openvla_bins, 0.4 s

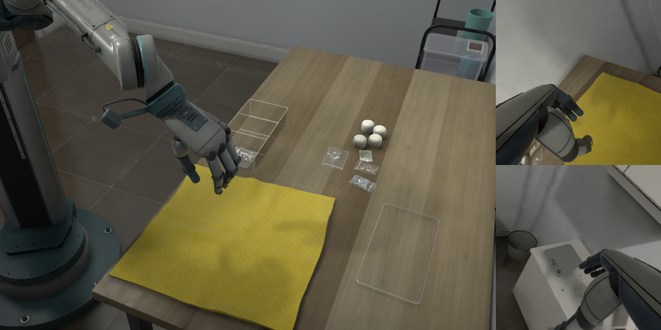R -617 -168 675, -1 77 64, 4 64 -77, 93, tips 15 -10 122, 21 103 119, 4 105 123, -13 105 119, -28 101 98. L -68 26 802, 10 74 66, -85 -28 44, 35, tips 15 -23 122, 21 -73 123, 4 -73 123, -13 -73 119, -28 -75 108. Camera 658, 1 -77 -63

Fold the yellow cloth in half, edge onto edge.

128 128 128 128 128 128 255 128 128 128 128 128 128 128 128 128 128 128 128 128 128 128 74 125 98 132 127 126 96 128 128 128 128 128 128 128 128 128 128 128 128 128 128 128
